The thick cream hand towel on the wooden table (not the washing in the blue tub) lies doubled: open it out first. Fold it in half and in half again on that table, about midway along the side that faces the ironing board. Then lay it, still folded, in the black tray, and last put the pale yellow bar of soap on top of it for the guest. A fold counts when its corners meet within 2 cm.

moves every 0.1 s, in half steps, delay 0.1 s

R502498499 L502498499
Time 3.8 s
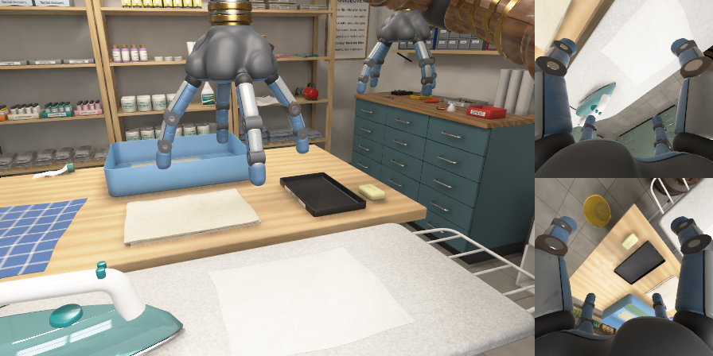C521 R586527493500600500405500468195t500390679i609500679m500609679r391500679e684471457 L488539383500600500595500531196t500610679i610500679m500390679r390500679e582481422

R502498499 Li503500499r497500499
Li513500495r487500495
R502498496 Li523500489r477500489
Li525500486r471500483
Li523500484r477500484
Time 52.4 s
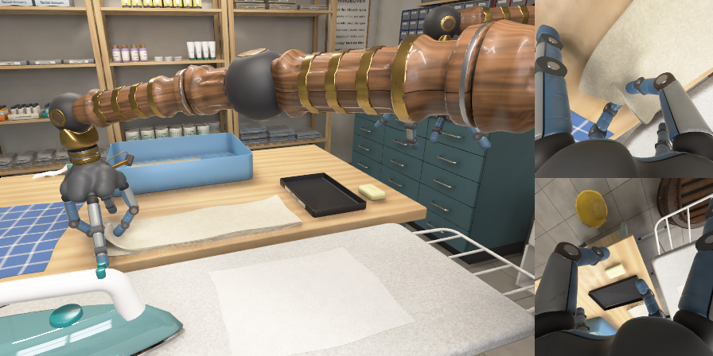C521 R603561479500600500422500438075t500453679i646500657m500548679r355500658e707488461 L407601431508600503595491531007t500518672i630500670m501491666r369500669e498514391

L504500495502500499500t500492499i495500503m499505501r505500503
L508498497t500494500i493500504m499502503
L508498497503500498500t500495501m500500504
Lt500495500i497500502m500499504r501500501
L508498497503500498500t500497499i505500497m500497503r495500497
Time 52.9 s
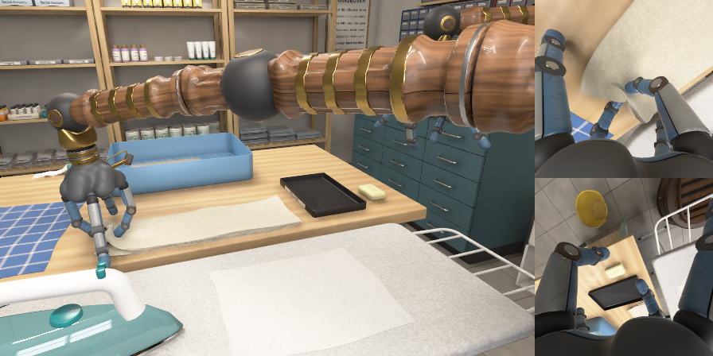C521 R603561479500600500422500438075t500453679i646500657m500548679r355500658e707488461 L407601431511599504594489531005t500516675i623500674m500492672r376500674e496514389

L509498498505500496500t500499501i514500491m499496504r488500492
L506500498505498496500t500501502i517500488m499494504r481500485
L506498498505498496500i518500486m499496502r483500487
Lt500498500i507500494m499502499r494500495
Lt500497499i494500504m500504498r508500506
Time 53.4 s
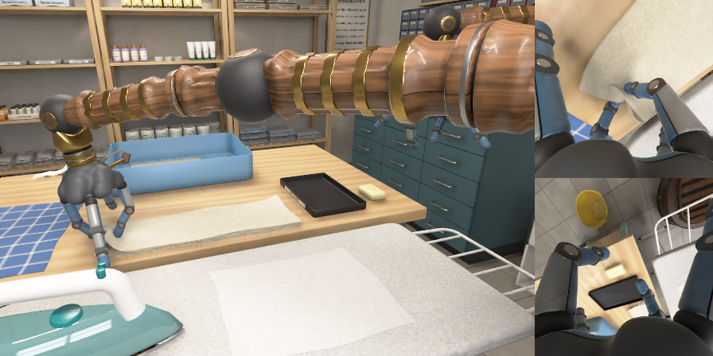C521 R603561479500600500422500438075t500453679i646500657m500548679r355500658e707488461 L408601431514599508594485531007t500513677i639500664m500486677r359500662e495514387

Lt500496498i492500506m500507497r508500506
Lt500490494i492500506m500515491r508500506
Lt500483489i492500505m500525483r508500505
Lt500483489i492500505m500525483r508500505
Lt500483489i492500505m500524483r508500505
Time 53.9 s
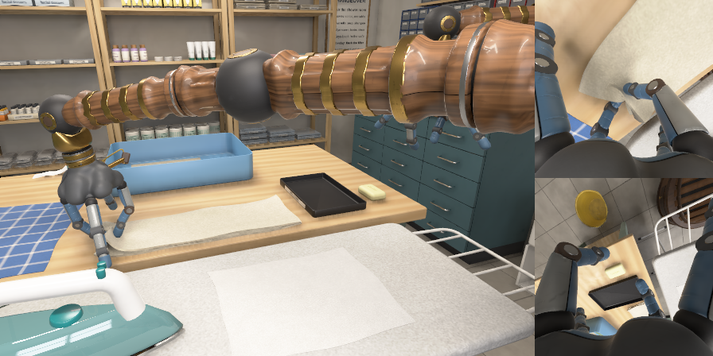C521 R603561479500600500422500438075t500453679i646500657m500548679r355500658e707488461 L408601432514599508594484531004t500512676i633500668m500488676r367500668e495514387

Li492500505r508500505
Li491500505r509500505
Li491500504r508500504
Li493500503
Lr505500502
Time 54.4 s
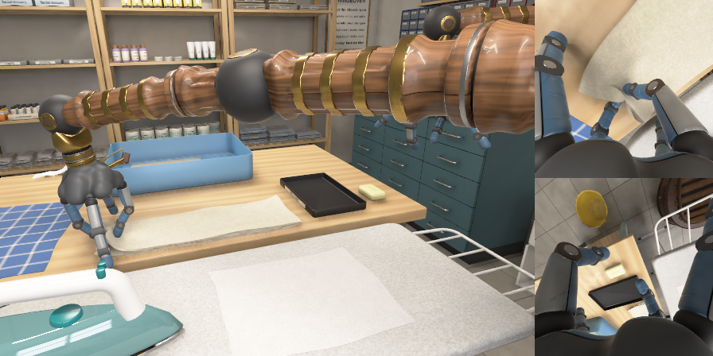C521 R603561479500600500422500438075t500453679i646500657m500548679r355500658e707488461 L408601432514599508594484531003t500511676i620500675m500489675r380500675e495514387

hold
L506496498
L516480501
L524462505498502501500
L532446509497502502500
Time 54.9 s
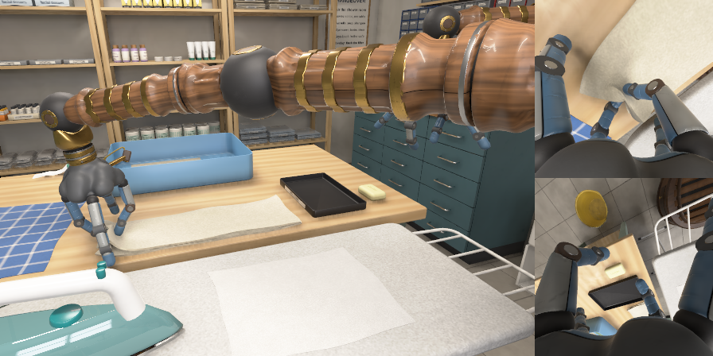C521 R603561479500600500422500438075t500453679i646500657m500548679r355500658e707488461 L410599432514599509594484531003t500511676i616500676m500489675r384500677e496513389

L534442509496500501500
Re494506502 L537440509496500501500e528468527
L539446508496500501500e535466529
L546448515496500501500
L555450516496500501500
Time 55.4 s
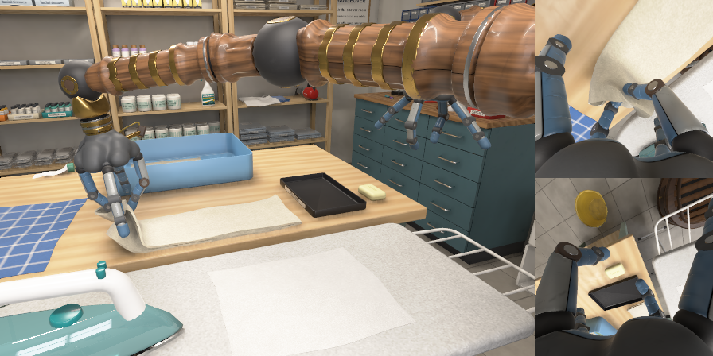C521 R603561479500600500422500438075t500453679i646500657m500548679r355500658e707488461 L419584435513599506594486531003t500511676i616500677m500489675r384500677e509502401

L565454519497502502500
L570456522497502502500e570474540
L573460523497500502500e569472535
L571464521
L574474522497500502500
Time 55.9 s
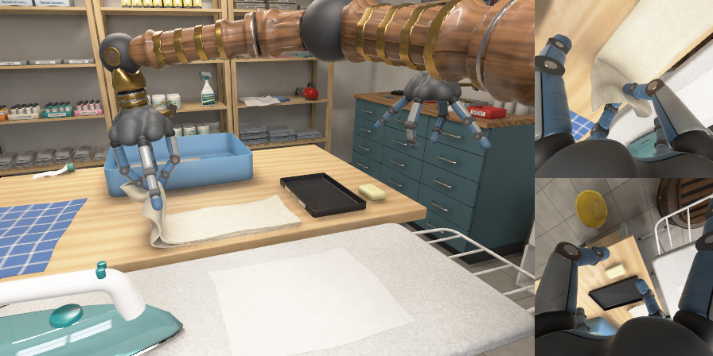C521 R603561479500600500422500438075t500453679i646500657m500548679r355500658e707488461 L436573441510599504594489531003t500511676i616500677m500489675r384500677e529493413

L577484525
L581490527498500501500e571492524
L578492524498500501500e570490520
L574494522497500502500e566498518
L569496521e558504514
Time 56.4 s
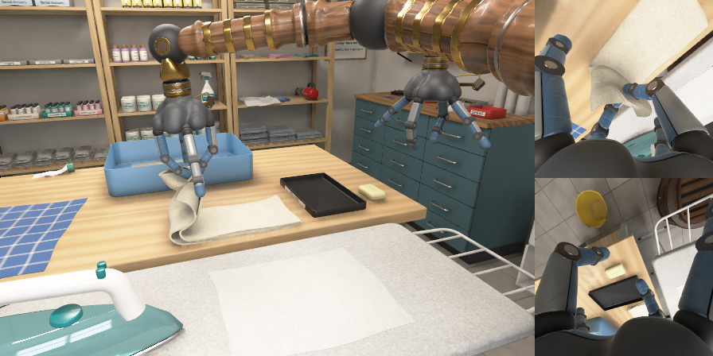C521 R603561479500600500422500438075t500453679i646500657m500548679r355500658e707488461 L457570448507600503595492531003t500511676i616500677m500489676r384500677e551489421

L553496517e543502507
L538496511
L521496504500500500500
hold
hold
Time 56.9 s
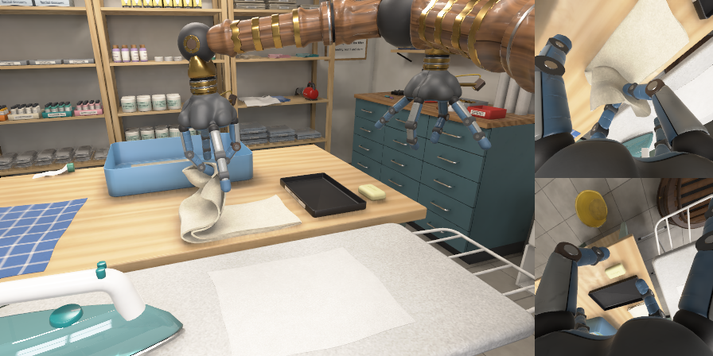C521 R603561479500600500422500438075t500453679i646500657m500548679r355500658e707488461 L468569451506600502595493532003t500511676i616500677m500489676r384500677e564488423

hold
hold
hold
L499500498
hold
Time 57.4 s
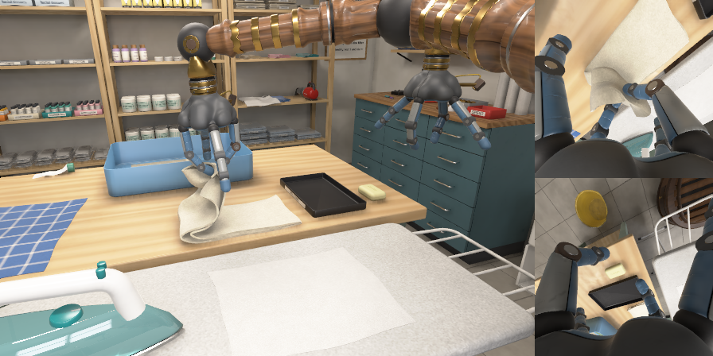C521 R603561479500600500422500438075t500453679i646500657m500548679r355500658e707488461 L468569451507600502595493531003t500511676i616500677m500489676r384500677e564488423

hold
hold
hold
hold
hold
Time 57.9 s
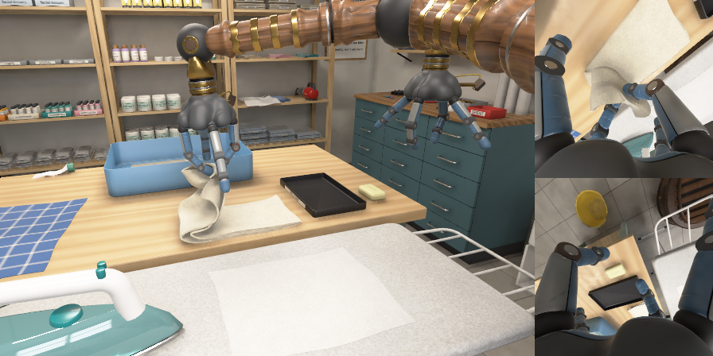C521 R603561479500600500422500438075t500453679i646500657m500548679r355500658e707488461 L468570451507600502595493531003t500511676i616500677m500489676r384500677e564488423

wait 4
L524504505496500511500
L547512512491500522500
L565516519489500528500e610536509
L567516519490500533500
L566518518490500533500
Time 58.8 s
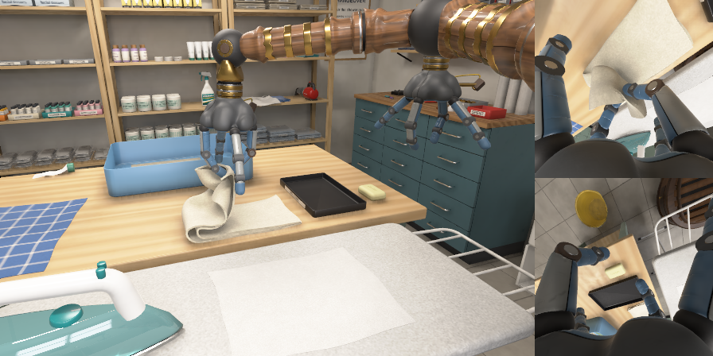C521 R603561479500600500422500438075t500453679i646500657m500548679r355500658e707489461 L477573455490599497594510531003t500511676i616500677m500488676r384500677e580492425

L560522517490500530500
L555528516489500526500
L551532514491500524500e575564483
L548534514491500524500e571562478
L548534514493500523500
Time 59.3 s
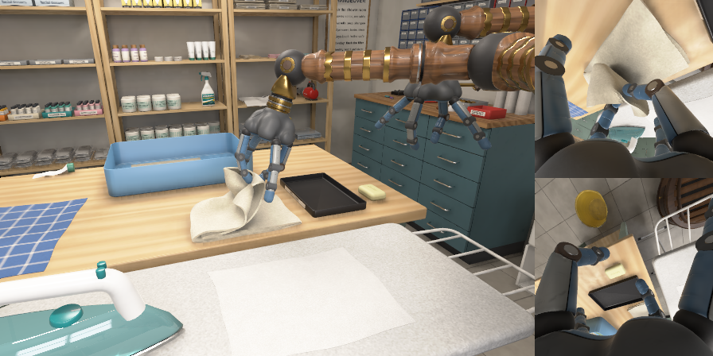C521 R603561479500600500422500438075t500453679i646500657m500548679r355500658e707489461 L493581460462592487587540529003t500510676i616500677m500488676r384500677e613512420

L541532511493502518500
L534528509494502515500
L529528508496500511500
L524524505497500510500m500525482
L514514502
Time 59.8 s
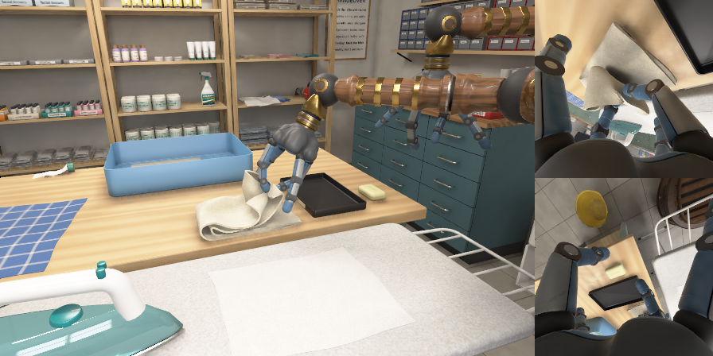C521 R604561479500600500422500438075t500453679i646500657m500548679r355500658e707489461 L502588463451585484581552527002t500510675i616500677m500488676r384500677e622524415

hold
hold
L498498497
hold
hold
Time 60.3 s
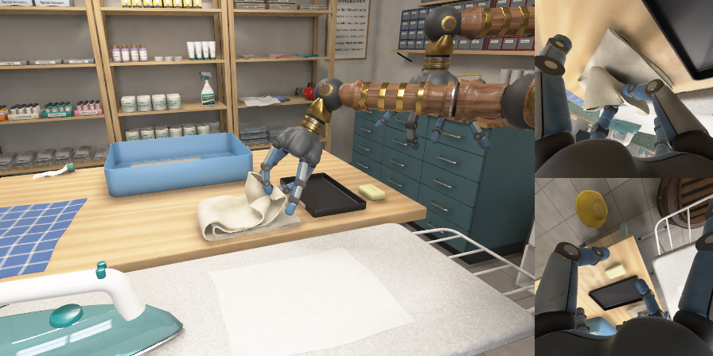C521 R604561479500600500422500438075t500453679i646500657m500548679r355500658e707489461 L503589463449585483580553526002t500510675i616500677m500488676r384500677e624526414

L498498497
hold
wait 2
L503498498501500494500
L507498500504500489500t500491493i505500498m500517487r495500498e486472511
L508498501506500488500t500508500i515500492m500498497r482500490
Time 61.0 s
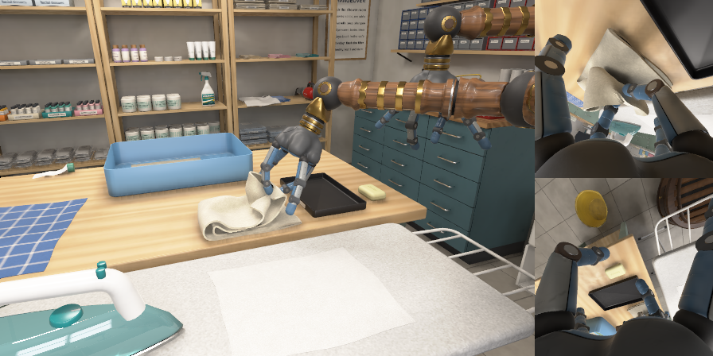C521 R604561479500600500422500438075t500453679i646500657m500548679r355500658e707489461 L503589463452586484582551527002t500510675i616500676m500488676r384500677e624525414

L508498501503500488500t500522503i525500485m500481502r478500487
L508498501503500488500t500525504m500477503r475500483
L508500501505500486500t500519504i515500489m500478505
L510500500505500486500t500507501i508500493m500489502
L508498501504500489500m500497501
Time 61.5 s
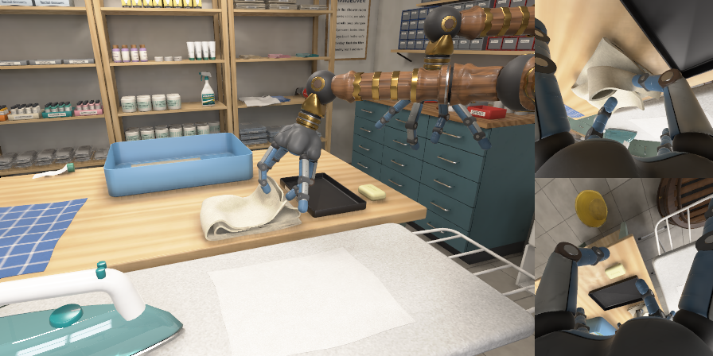C521 R604561479500600500422500438075t500453679i646500657m500548679r355500658e707489461 L507590464462592488587540528049t500535679i642500661m500466678r356500659e621518416

L507498500504500489500
L510498500505500486500
L517496502505498486500
L522494506505500486500
L528492507505500486500e489470506
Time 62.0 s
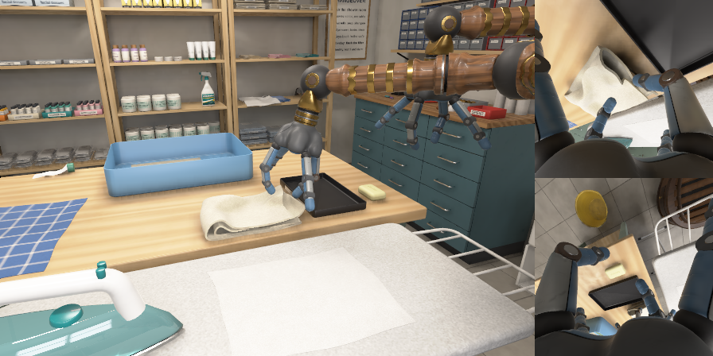C521 R604561479500600500422500438075t500453679i646500657m500548679r355500658e707489461 L511589465473596491591528530050t500535679i645500658m500465679r354500658e619512418

Re496498501 L528492507505500486500
L525490506505500486500
L522488506505500486500
L524482505505500484500
L524472505505500484500
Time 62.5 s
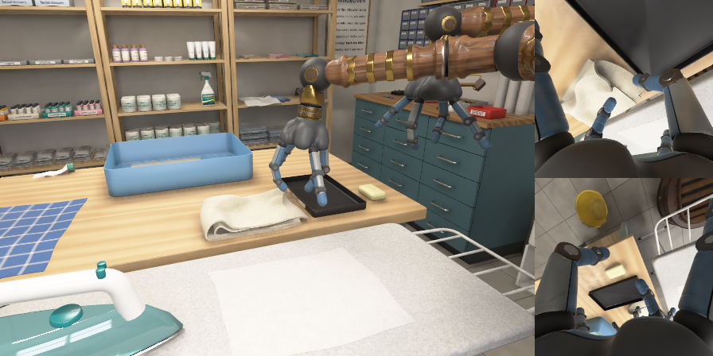C521 R604561479500600500422500438075t500453679i646500657m500548679r355500658e707488461 L519587468486599495594515531050t500535679i646500658m500465679r354500658e618504418

L521462504505500484500
L518452504505500484500
L511446502505500486500
L506446501
L502452499500500497500
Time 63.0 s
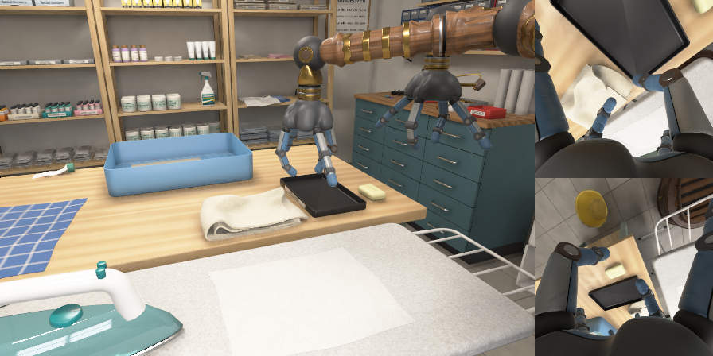C521 R604561479500600500422500438075t500453679i646500657m500548679r355500658e707488461 L524575470499600500595501531050t500535679i646500658m500465679r354500658e616493418

L500462497e490480500
L499478496
hold
L499500498
hold
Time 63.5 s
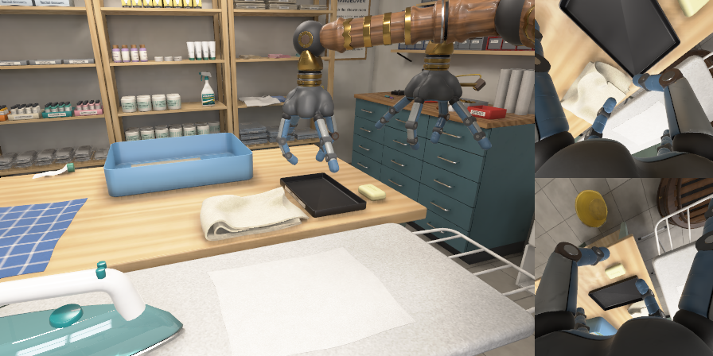C521 R604561479500600500422500438075t500453679i646500657m500548679r355500658e707488461 L525568470499600500595501531050t500535679i646500658m500465679r354500658e615488418

Lt500503500m500497500
L497506492500512500500t500504500m500495500
L496512488501524502500m500496500
L496516485501532502500
L495518484501534502500e497506502
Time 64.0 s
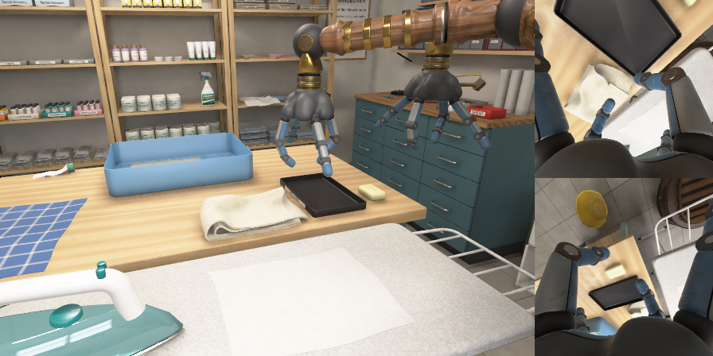C521 R604561479500600500422500438075t500453679i646500657m500548679r355500658e707488461 L524570469499600500598501519058t500539679i646500658m500461679r354500658e616489418

L494520485501534502500e498506501
L494518485501536502500e497508502
L494518485500536503500e497510502
L494518485500534503500e497510502
L495520484500534503500e497508502
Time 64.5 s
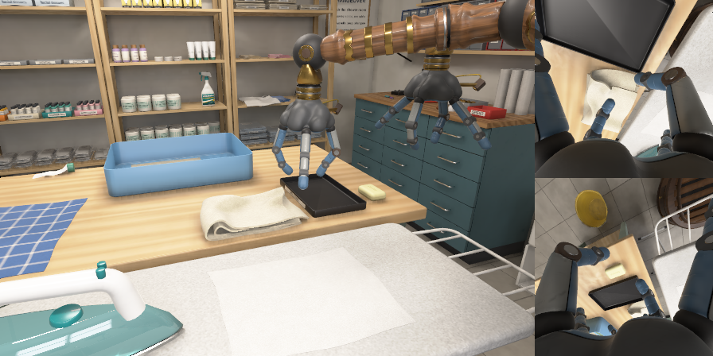C521 R604561479500600500422500438075t500453679i646500657m500548679r355500658e707488461 L523576465497600501599503484058t500539679i646500658m500461679r354500658e617490417

L495518484501536502500e497508502
L494518485502536503500e501514502
L494518485502534503500e501514502
L496518485500534503500e497508502
L495518484500534503500
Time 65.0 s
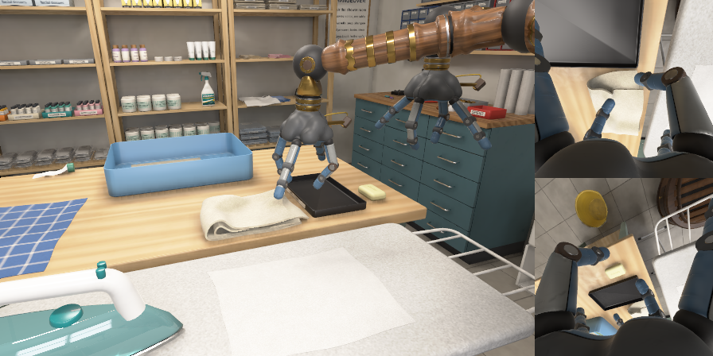C521 R604561479500600500422500438075t500453679i646500657m500548679r355500658e707488461 L521581462496600504587506452059t500539679i646500658m500461679r354500658e618491417

L494518485501534502500
L495518486501534502500
L495518486501532502500
L495520486501528502500
L497520490500518503500e491510504
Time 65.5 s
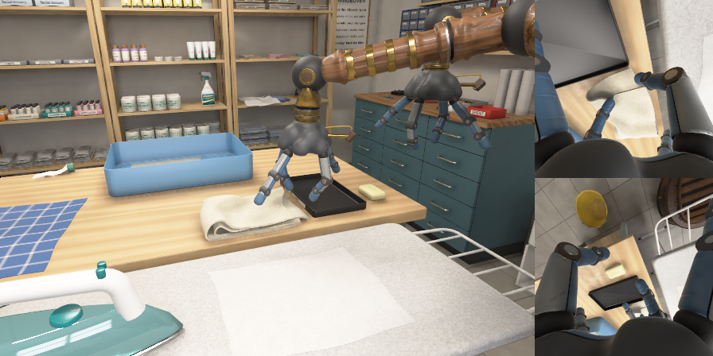C521 R604561479500600500422500438075t500453679i646500657m500548679r355500658e707488461 L520587459495600506567507426059t500539679i646500658m500461679r354500658e618493417

L498522494500508500500
L499524496500504500500
L499528496
L498528497
L499528498
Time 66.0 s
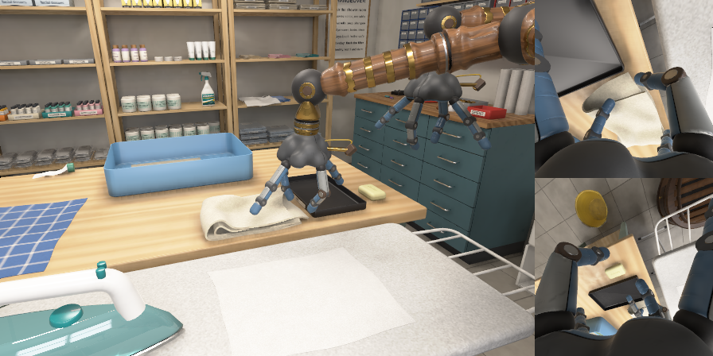C521 R604561479500600500422500438075t500453679i646500657m500548679r355500658e707488461 L520595458495600506562507422059t500539679i646500658m500461679r354500658e618497418

L499528498
L498526497t500498500m500502500
L499514498t500497499i499500501m500505498r501500500
L497504500503500500500t500498500i501500500m500502500r500500499
L497500500t500498499m500504499r500500499
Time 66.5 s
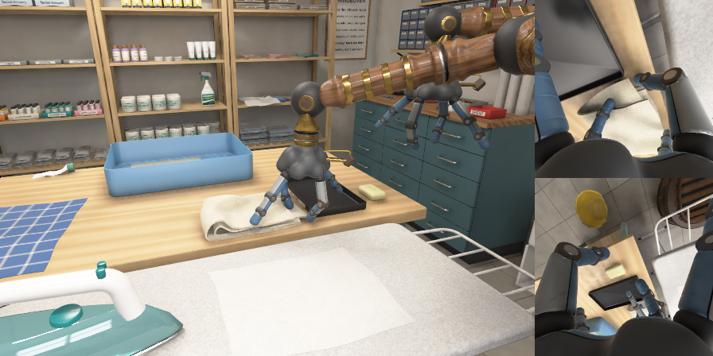C521 R604561479500600500422500438075t500453679i646500657m500548679r354500658e707488461 L520600458495600506562508422054t500537678i645500658m500463678r355500659e617501418

L497500500501500502500t500492497i495500505m500511496r504500504
L496500501t500497501i499500500m500503501r499500500
L496500501t500498501m500502501e488496504
L496498501503500500500t500500502i502500498m500500502e494496502
Lt500496500m500502501
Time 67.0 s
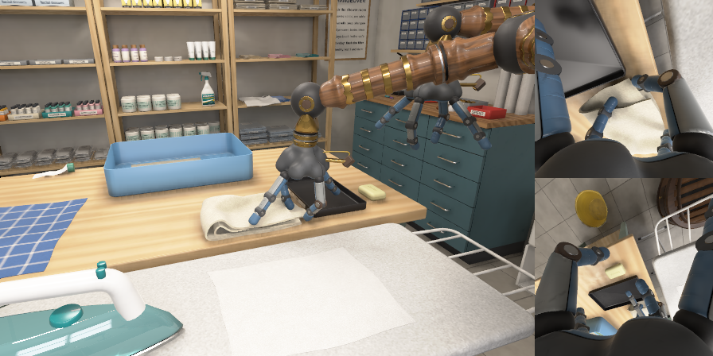C521 R604561479500600500422500438075t500453679i646500657m500548679r355500658e707488461 L519600459494600507562509422044t500533679i641500662m500469678r354500658e617500419

L497500500501500502500m500503501
L497500502501500502500t500495500m500503501
L497500502t500496500m500504500
L496500501503500500500t500496500m500504500
L496500501504500502500t500495500m500504500
